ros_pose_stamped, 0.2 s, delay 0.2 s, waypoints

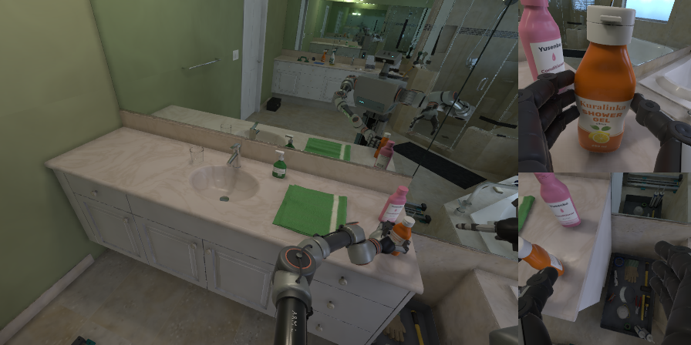R 486 -532 251, 69 -17 -71, -25 -97 -1, 108, tips 0 -64 145, 23 62 147, 0 62 146, -23 62 147. L 600 -370 99, 31 -94 -11, -95 -31 0, 57, tips 0 37 144, 23 -40 146, 0 -38 146, -23 -35 146. Base. Camera 92 332 795, 80 -18 -57, -16 -98 7
right_pose: {position: {x: 0.4857, y: -0.5321, z: 0.2512}, orientation: {x: 0.916, y: -0.115, z: 0.381, w: 0.045}}
right_gripper: {position: 0.1084}
right_thumb: {thumb_x: 0.0000, thumb_y: -0.0640, thumb_z: 0.1453}
right_index: {index_x: 0.0230, index_y: 0.0618, index_z: 0.1465}
right_middle: {middle_x: 0.0000, middle_y: 0.0621, middle_z: 0.1464}
right_ring: {ring_x: -0.0230, ring_y: 0.0621, ring_z: 0.1468}
left_pose: {position: {x: 0.6002, y: -0.3697, z: 0.0994}, orientation: {x: 0.604, y: -0.438, z: 0.539, w: 0.390}}
left_gripper: {position: 0.0574}
left_thumb: {thumb_x: 0.0000, thumb_y: 0.0368, thumb_z: 0.1444}
left_index: {index_x: 0.0230, index_y: -0.0397, index_z: 0.1462}
left_middle: {middle_x: 0.0000, middle_y: -0.0383, middle_z: 0.1465}
left_ring: {ring_x: -0.0230, ring_y: -0.0355, ring_z: 0.1462}
base: {forward: 0.0000, left: 0.0000, turn_left: 0.000}

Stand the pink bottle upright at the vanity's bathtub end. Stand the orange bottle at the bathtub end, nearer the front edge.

right_pose: {position: {x: 0.4858, y: -0.5313, z: 0.2510}, orientation: {x: 0.916, y: -0.115, z: 0.381, w: 0.045}}
right_gripper: {position: 0.1083}
right_thumb: {thumb_x: 0.0000, thumb_y: -0.0639, thumb_z: 0.1454}
right_index: {index_x: 0.0230, index_y: 0.0621, index_z: 0.1465}
right_middle: {middle_x: 0.0000, middle_y: 0.0622, middle_z: 0.1472}
right_ring: {ring_x: -0.0230, ring_y: 0.0615, ring_z: 0.1467}
left_pose: {position: {x: 0.6006, y: -0.3700, z: 0.0995}, orientation: {x: 0.605, y: -0.438, z: 0.539, w: 0.390}}
left_gripper: {position: 0.0632}
left_thumb: {thumb_x: 0.0000, thumb_y: 0.0400, thumb_z: 0.1446}
left_index: {index_x: 0.0230, index_y: -0.0434, index_z: 0.1463}
left_middle: {middle_x: 0.0000, middle_y: -0.0419, middle_z: 0.1465}
left_ring: {ring_x: -0.0230, ring_y: -0.0392, ring_z: 0.1463}
base: {forward: -0.0002, left: -0.0003, turn_left: 0.000}
